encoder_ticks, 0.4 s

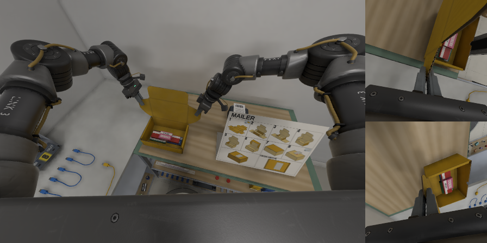R joints 97 24 -113 97 -47 9 -83, 545 -90 201, 2 38 -93, -93 36 12, 4. L joints 96 19 -123 53 -63 44 -148, 631 223 200, -18 -34 -92, -98 17 13, 5. Torso joints 830. Base. Head -1 54. Camera 124 -2 716, 58 -1 -81, -2 -100 0
3153,2323,758,3153,1510,2150,1105,4,3135,2259,653,2653,1337,2553,364,5,830,0,0,2048,2035,2668

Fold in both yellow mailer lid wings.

3148,2322,783,3219,1479,2051,1299,7,3121,2353,777,2803,1332,2388,563,2,830,0,0,2048,2035,2668
